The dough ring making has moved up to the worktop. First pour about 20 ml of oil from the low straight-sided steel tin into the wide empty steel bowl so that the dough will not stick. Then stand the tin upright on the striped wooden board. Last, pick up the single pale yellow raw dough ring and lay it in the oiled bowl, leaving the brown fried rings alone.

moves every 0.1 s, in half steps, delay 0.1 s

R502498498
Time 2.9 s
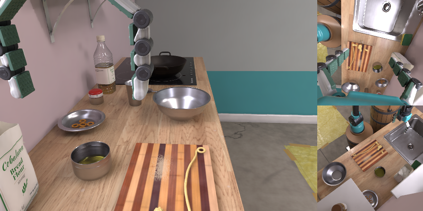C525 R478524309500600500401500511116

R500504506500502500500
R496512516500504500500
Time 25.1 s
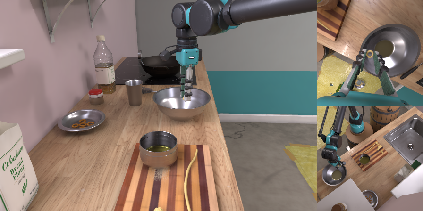C525 R520584446500600499476501597023

R490566568
R491570556
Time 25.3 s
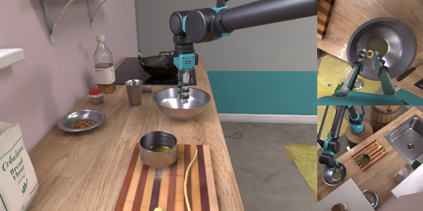C525 R519590452500600499476501597023

R495564536
R500554518
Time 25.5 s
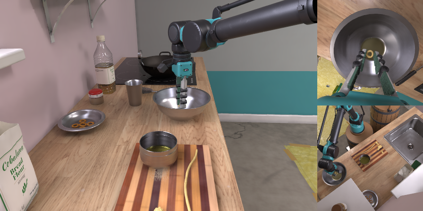C525 R518598457500600499476501597023

R500538506
R500522500
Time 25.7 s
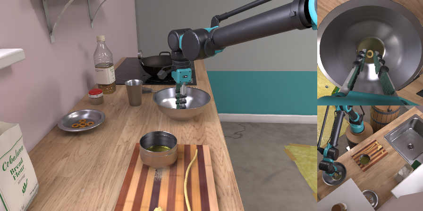C525 R518603458500600500476500597023

R502508498
R502500498
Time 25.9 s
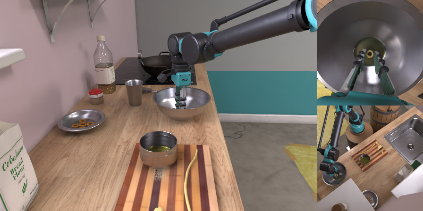C525 R518604458500600500476500597023

hold
hold
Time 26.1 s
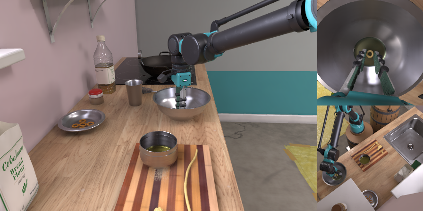C525 R518604458500600500476500597023

hold
hold
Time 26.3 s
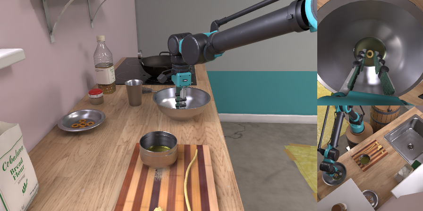C525 R518604458500600500476500597023

R502496498
hold
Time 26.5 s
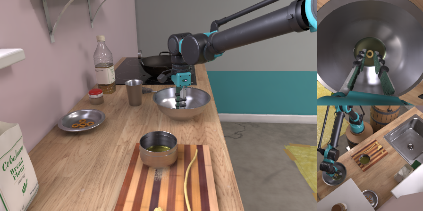C525 R518604458500600500476500597023

hold
R502496498500500500521
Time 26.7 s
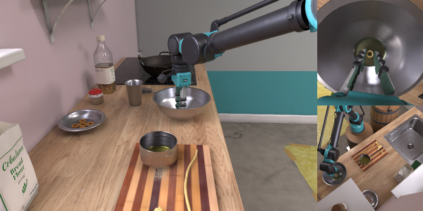C525 R518604458500600500476500597023

hold
hold
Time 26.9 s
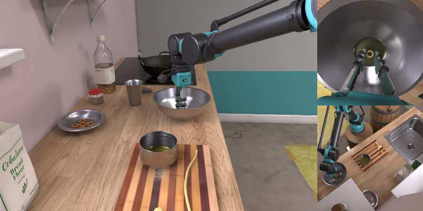C525 R518604458500600500476500597023

hold
hold
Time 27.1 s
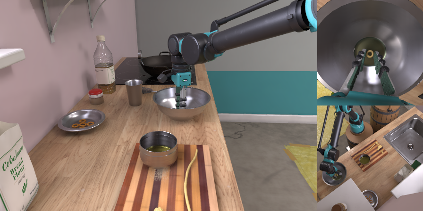C525 R518604458500600500476500597034

hold
hold
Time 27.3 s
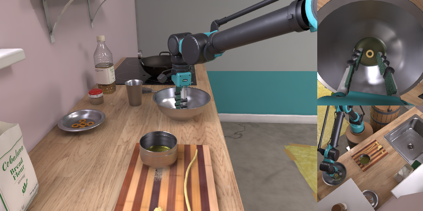C525 R518604458500600500476500597044

hold
R502488498
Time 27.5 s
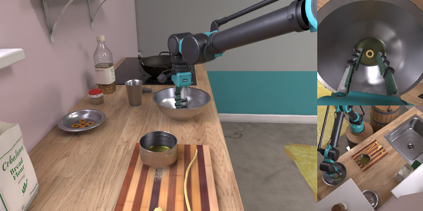C525 R518604458500600500476500597044

R502476498
R502458498500500500504
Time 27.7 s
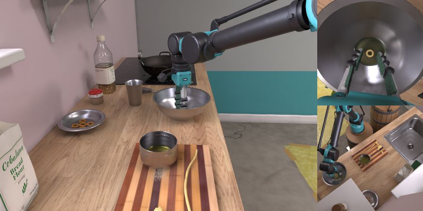C525 R518601458500600500476500597044

R502440498
R504424496500500500519
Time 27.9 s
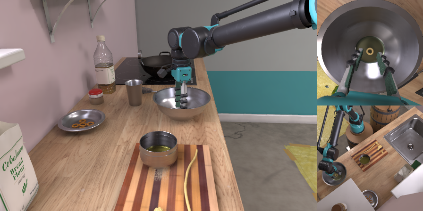C525 R518596458500600499476501597046

R504414492
R506408486502500502534
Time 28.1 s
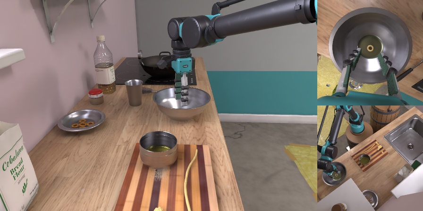C525 R519584457500600499476501597065

R509406480
R511414478500500500539
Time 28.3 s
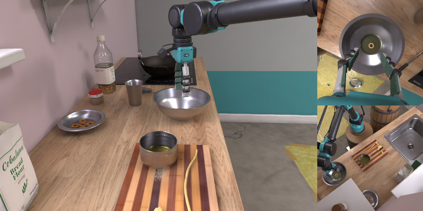C525 R519576455499600500476500597080

R509426480
R506442484500500500523
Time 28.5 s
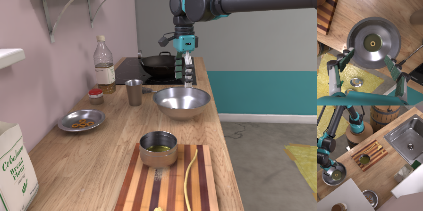C525 R520568453500600500476500597106

R506458488
R504476494
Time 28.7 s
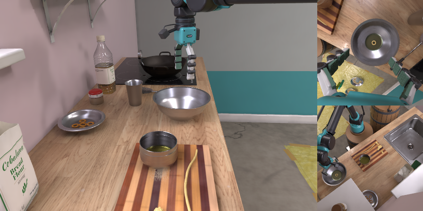C525 R521563452500600500476500597116

R502490496
hold
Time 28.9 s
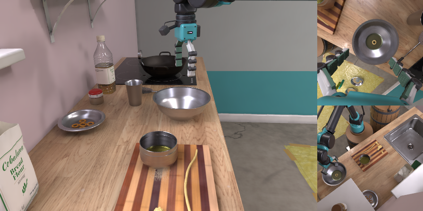C525 R521563452500600500476500597116

hold
hold
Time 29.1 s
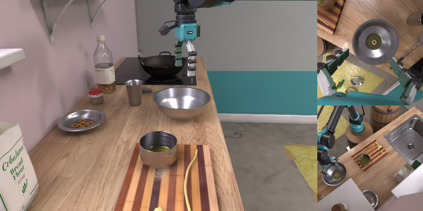C525 R521563452500600500476500597116

hold
hold
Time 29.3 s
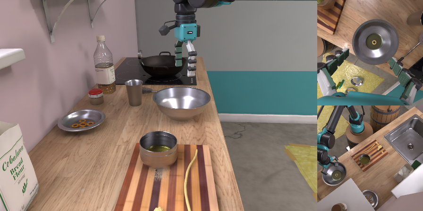C525 R521563452500600500476500597116

hold
hold
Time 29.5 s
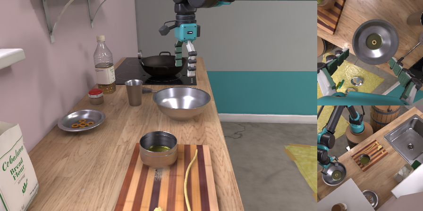C525 R521563452500600500476500597116

hold
hold
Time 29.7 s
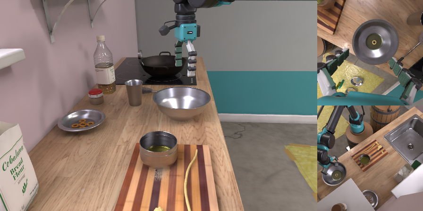C525 R521563452500600500476500597116

hold
hold
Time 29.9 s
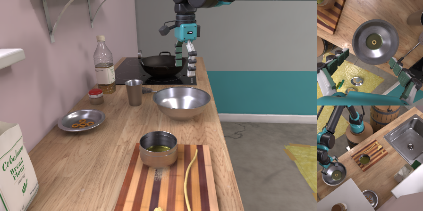C525 R521563452500600500476500597116

hold
hold
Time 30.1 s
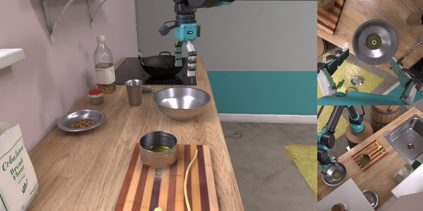C525 R521563452500600500476500597116

hold
hold
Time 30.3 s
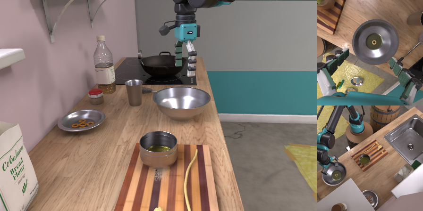C525 R521563452500600500476500597116

done
